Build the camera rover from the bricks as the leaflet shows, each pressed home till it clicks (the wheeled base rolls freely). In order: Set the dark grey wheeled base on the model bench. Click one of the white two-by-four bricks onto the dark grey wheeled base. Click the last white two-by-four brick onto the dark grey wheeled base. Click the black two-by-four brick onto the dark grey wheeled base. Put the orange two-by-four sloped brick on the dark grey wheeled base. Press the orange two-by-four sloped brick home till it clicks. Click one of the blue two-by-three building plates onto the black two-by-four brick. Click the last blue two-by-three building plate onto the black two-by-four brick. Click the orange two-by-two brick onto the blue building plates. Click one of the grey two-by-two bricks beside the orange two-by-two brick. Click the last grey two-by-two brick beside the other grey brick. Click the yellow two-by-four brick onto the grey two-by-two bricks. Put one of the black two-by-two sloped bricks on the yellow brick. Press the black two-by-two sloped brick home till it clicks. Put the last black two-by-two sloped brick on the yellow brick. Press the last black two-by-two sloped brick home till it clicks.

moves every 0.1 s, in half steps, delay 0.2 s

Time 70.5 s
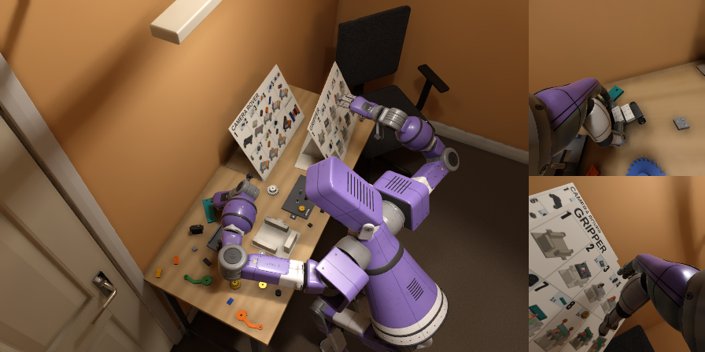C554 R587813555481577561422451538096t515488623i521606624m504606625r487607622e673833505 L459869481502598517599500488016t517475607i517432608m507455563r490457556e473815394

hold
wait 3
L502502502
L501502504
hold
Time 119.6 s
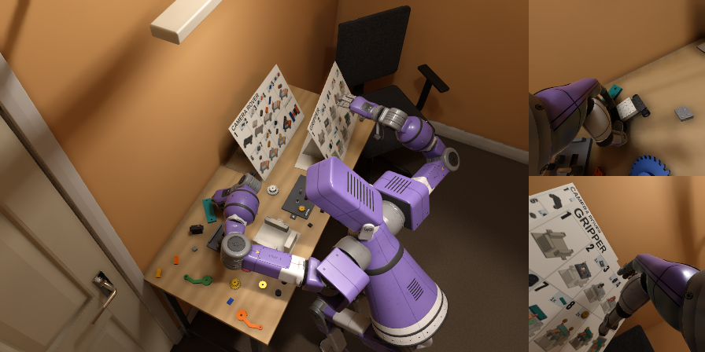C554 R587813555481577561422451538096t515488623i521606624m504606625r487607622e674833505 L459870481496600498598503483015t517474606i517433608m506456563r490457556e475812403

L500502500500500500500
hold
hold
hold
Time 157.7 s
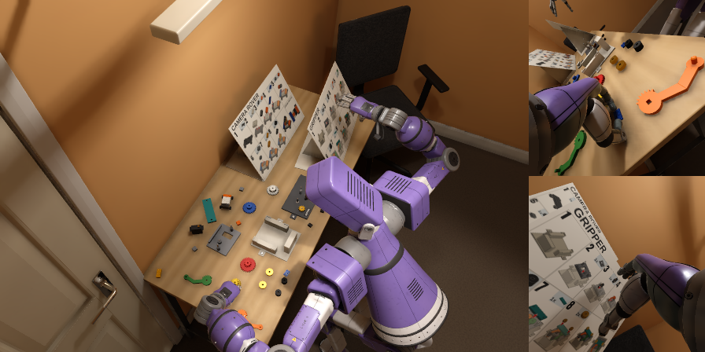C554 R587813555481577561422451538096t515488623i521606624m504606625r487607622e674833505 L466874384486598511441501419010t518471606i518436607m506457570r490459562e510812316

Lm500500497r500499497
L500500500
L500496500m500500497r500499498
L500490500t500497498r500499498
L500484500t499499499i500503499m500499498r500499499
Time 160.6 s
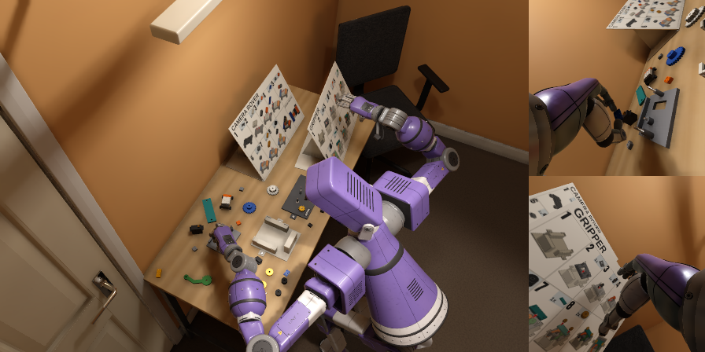C554 R587813555481577561422451538096t515488623i521606624m504606625r487607622e673833505 L453851437445578530521548415010t518471607i518437608m506456563r490457556e495819327

L491502572521462470500e437510593
L490504567511462466500
L493504562504462464500
L495508560496462462500
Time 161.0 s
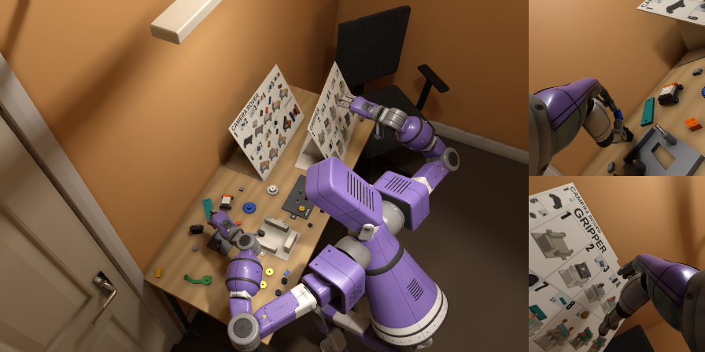C554 R587813555481577561422451538096t515488623i521606624m504606625r487607622e674833505 L452851453453582533552556436010t518471607i518436608m506456563r490457556e482823345

L498510559489462465500
L499510555483462466500
L500514549478464467500
L501516543476466470500e499474612
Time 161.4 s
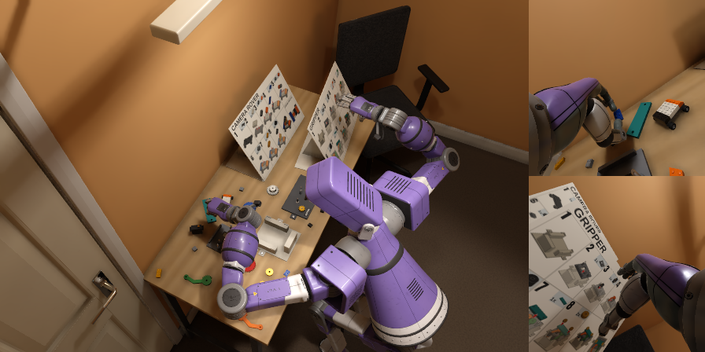C554 R587813555481577561422451538096t515488623i521606624m504606625r487607622e674833505 L451853465469593520581537454010t518471607i518436608m506456563r490457556e473823369

L504520540473468474500m500499500
L507522534472470480500
L511532525478476487500
L512536513489482496500t499497498i501505498
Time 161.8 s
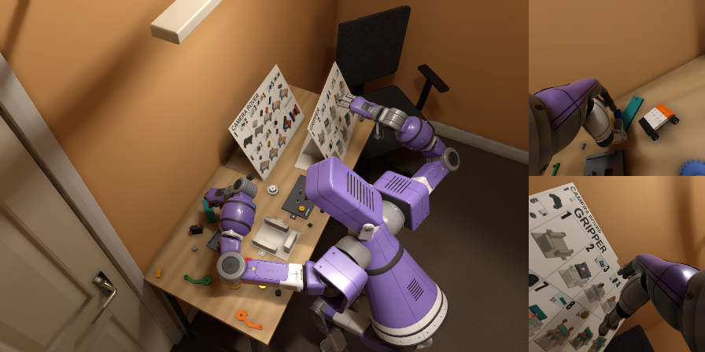C554 R587813555481577561422451538096t515488623i521606624m504606625r487607622e674833505 L452857474489599497596510473010t518471607i518436608m506455563r490457556e473819394

L509532504496490499500t499498498
L504520499500496500500t499499499i501504498m500501502r500501502
L502510498m500501503
L500504500r500501503
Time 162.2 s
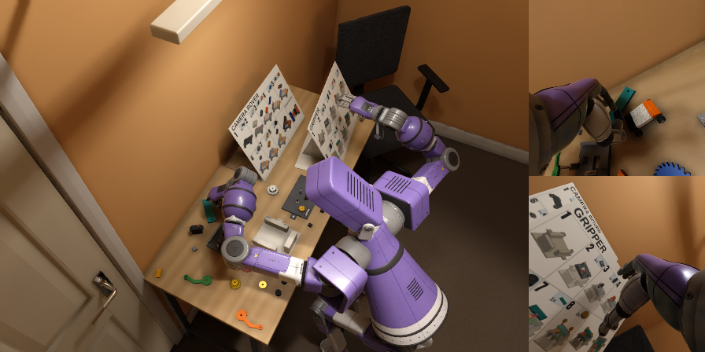C554 R587813555481577561422451538096t515488623i521606624m504606625r487607622e674833505 L455864477496599485599502486010t518471607i518436608m506455563r490457556e476821405

Lm500500502
hold
hold
L498502508
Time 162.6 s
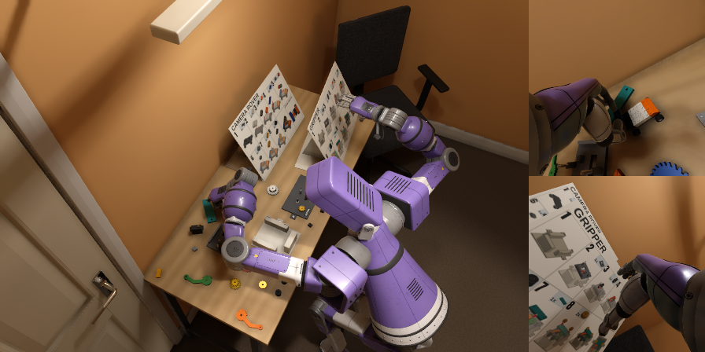C554 R587813555481577561422451538096t515488623i521606624m504606625r487607622e674833505 L455865477496599485599502487010t517471607i518437608m506456566r490458559e476822405

L499506516502500498500
L499506512
L501504504
L500504500
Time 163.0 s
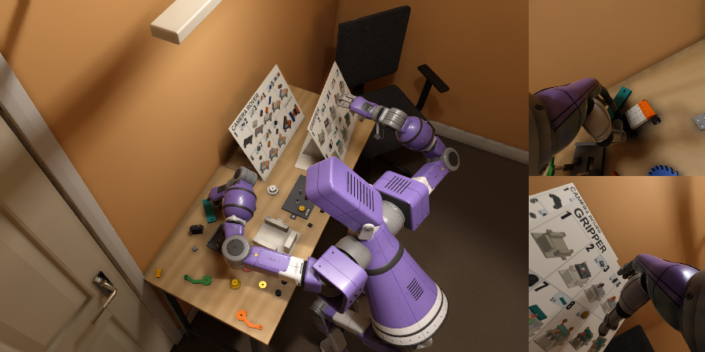C554 R587813555481577561422451538096t515488623i521606624m504606625r487607622e674833505 L455866479497599486599501487010t517471607i518437608m506455566r490458559e476822406

L500506500
hold
hold
hold
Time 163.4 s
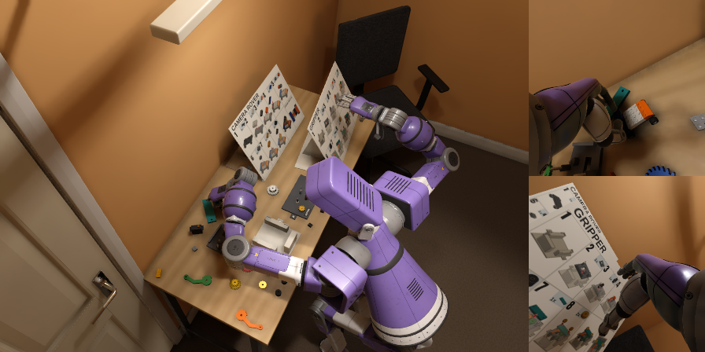C554 R587813555481577561422451538096t515488623i521606624m504606625r487607622e674833505 L455867479497599486599501487010t517471607i518437608m506455566r490458559e476823407

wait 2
L500502500502498498500
hold
L500504498
hold
L500504500
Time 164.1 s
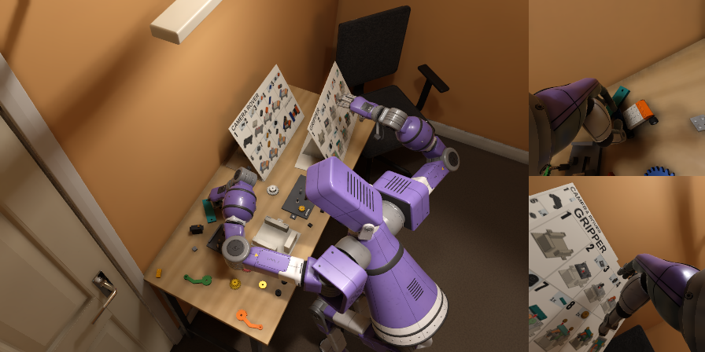C554 R587813555481577561422451538096t515488623i521606624m504606625r487607622e674833505 L455867479498599487599501488010t517471607i518437608m506455566r490458559e476823406

hold
hold
L498502500t500497498
Li501505498m500500499r500499499
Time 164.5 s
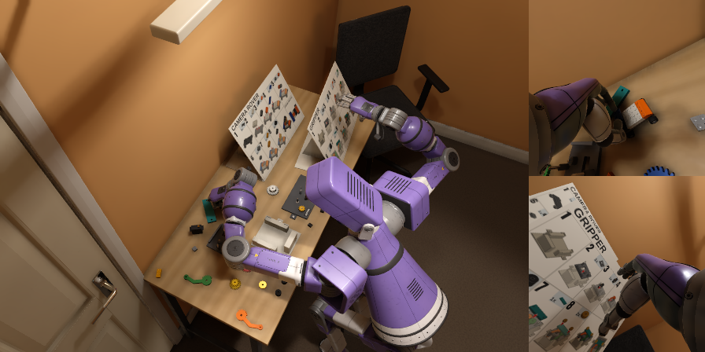C554 R587813555481577561422451538096t515488623i521606624m504606625r487607622e674833505 L455867479498599487599501488010t517471607i518437608m506455566r490458559e476823406

Lt500496498i501506498m500500498r500499498
Lt500495498m500500497r500499498
Li501507497
Lr500500499
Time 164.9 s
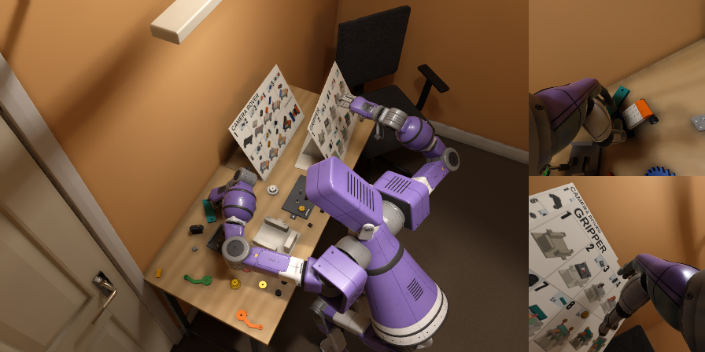C554 R587813555481577561422451538096t515488623i521606624m504606625r487607622e674833505 L455867479498599487599501488010t517471607i518436608m506455565r490457558e476823406

hold
hold
hold
hold
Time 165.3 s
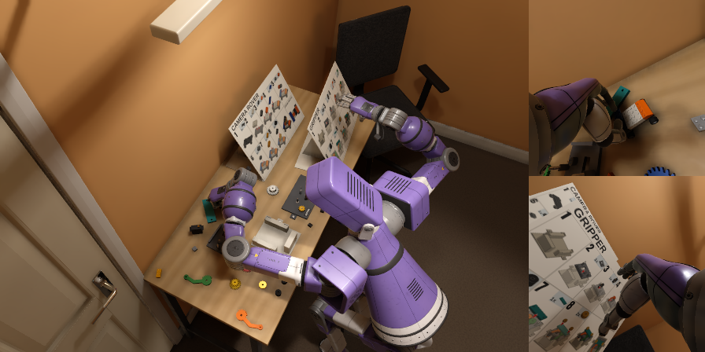C554 R587813555481577561422451538096t515488623i521606624m504606625r487607622e674833505 L455867479498599487599501488010t517471607i518437608m506456563r490457556e476823406

L502502500496498499500
L504502501490496500500
hold
hold
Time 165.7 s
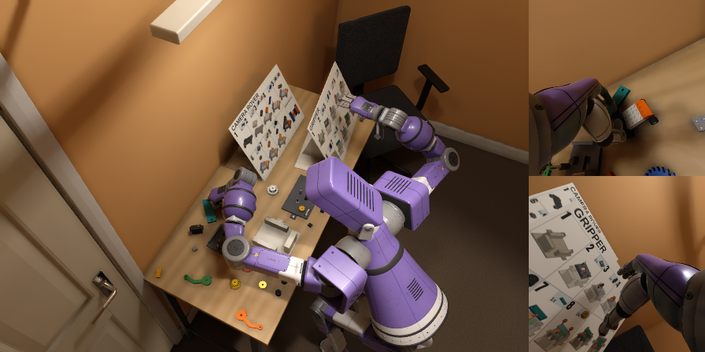C554 R587813555481577561422451538096t515488623i521606624m504606625r487607622e674833505 L455867479498599485599500489010t517471607i518436608m506456563r490457556e476823407

Lm500499499
hold
hold
hold
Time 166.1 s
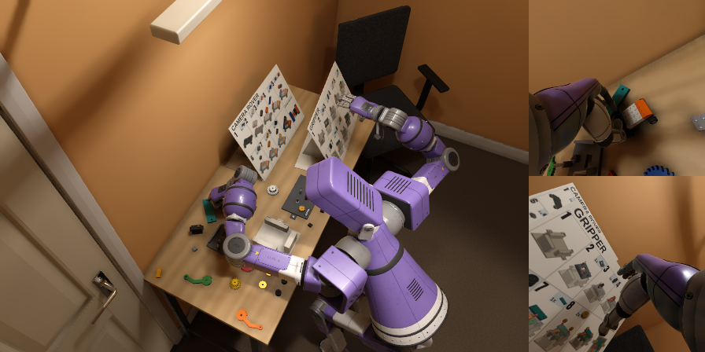C554 R587813555481577561422451538096t515488623i521606624m504606625r487607622e674833505 L455867479498599483599500490010t517471607i518436608m506455563r490457556e477823409

hold
hold
hold
Li500506498
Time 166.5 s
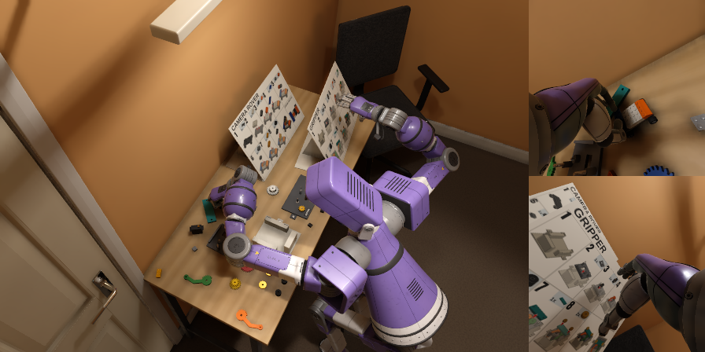C554 R587813555481577561422451538096t515488623i521606624m504606625r487607622e674833505 L455867479498599483599500490010t517471607i518436608m506455562r490457556e477823409

Lt500498499i500503499
Lt500501500i501500500
Li500499500
Lt500503500i500498500
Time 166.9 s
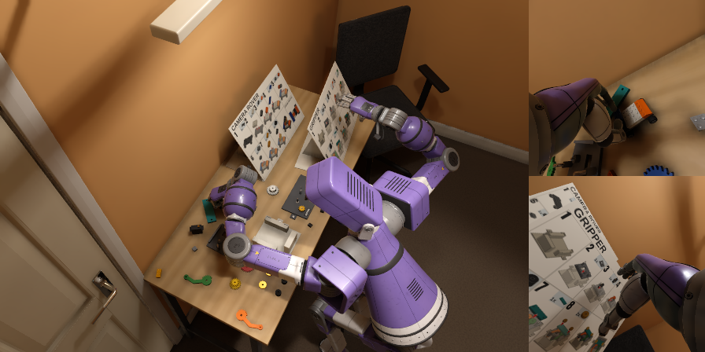C554 R587813555481577561422451538096t515488623i521606624m504606625r487607622e674833505 L455867479498599483599500489010t517471607i518436608m506455562r490457556e477823409

Li500497500
Lt500505501i500496500
Lt499505501
hold
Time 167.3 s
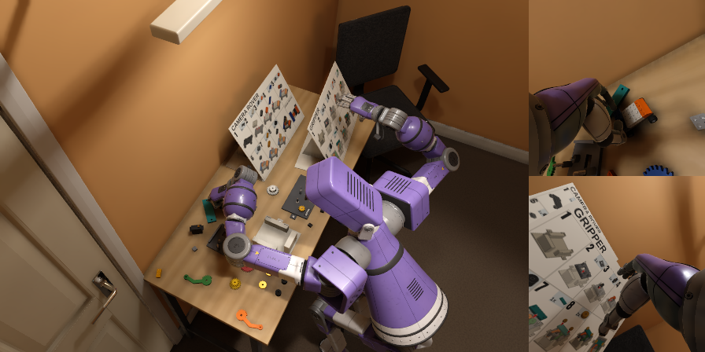C554 R587813555481577561422451538096t515488623i521606624m504606625r487607622e674833505 L455867479498599483599500489014t517473606i518434608m506455562r490457556e477823409

Lt500503501
Lt500502500
hold
hold
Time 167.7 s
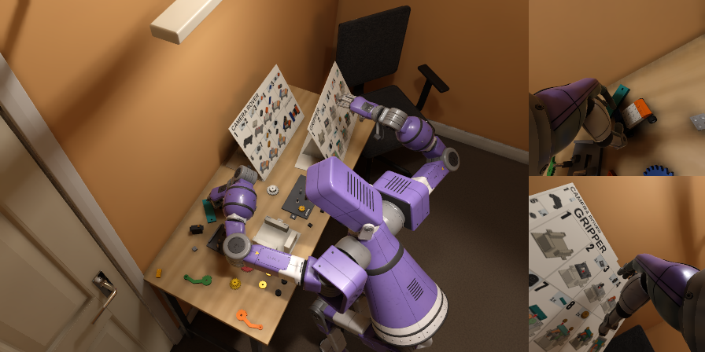C554 R587813555481577561422451538096t515488623i521606624m504606625r487607622e674833505 L455867479498599483599500489019t516477607i518431608m506455562r490457556e477823409

hold
hold
L500498502t501500501
L500494502
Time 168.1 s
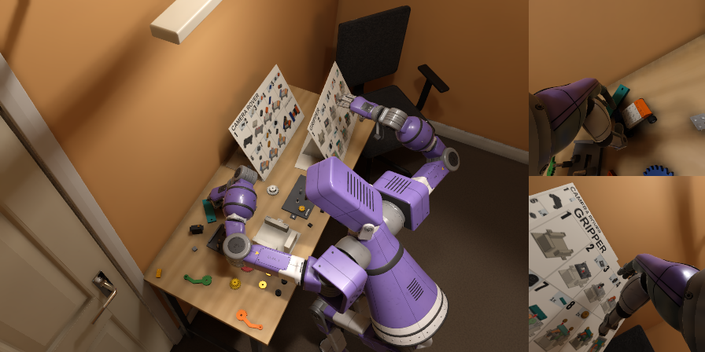C554 R587813555481577561422451538096t515488623i521606624m504606625r487607622e674833505 L455867479498599483599500489020t516478606i518431608m506455562r490457556e477823409

L500492500t500499500
L498492498t500498500i500499500m500501505r500502504
L499494496t500498499i499499499m500502507r500501505
L500494492i499499500m500502507r500501505
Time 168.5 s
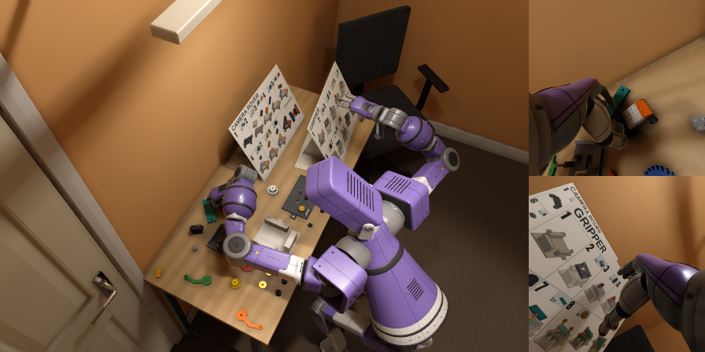C554 R587813555481577561422451538096t515488623i521606624m504606625r487607622e674833505 L455866479498599483599500489020t517478607i518431608m506455563r490457556e477823409

Lm500500506r500501505
Lm500500505r500501504
L500500500r500501503
Lr500500502
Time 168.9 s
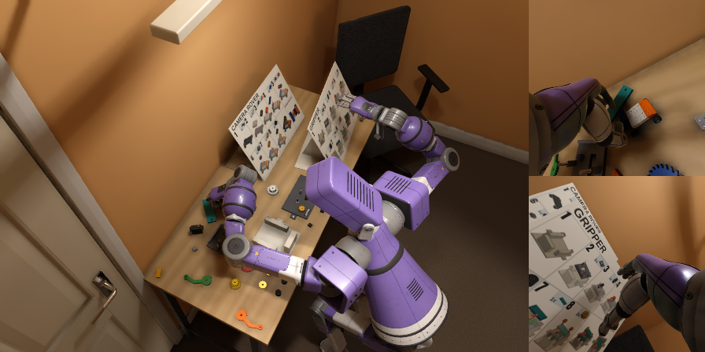C554 R587813555481577561422451538096t515488623i521606624m504606625r487607622e674833505 L455865478498599483599500489017t517476606i517430608m506457572r490460564e476822408

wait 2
L500500500504500499500t500496500i500505500e498494491
L502500500506500499500t500490500i501510500
L502502500508500500500t500489500i501512500
L502502502511500498500i501506500
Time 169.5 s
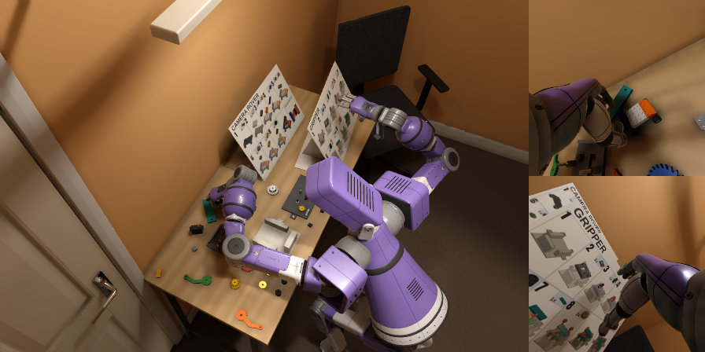C554 R587813556481577561422451538096t515488623i521606624m504606625r487607622e674833505 L455865478498599484599500489016t517475606i517431608m506457574r490460566e476822407

L502502502511500498500t500499500i500502499
L503502503508502500500t501497497i502509495m500500498r500500498
L503502503508500500500t500503500i500502500m500500501r500501500
L503500503511500498500t500499500m500500501r500500501
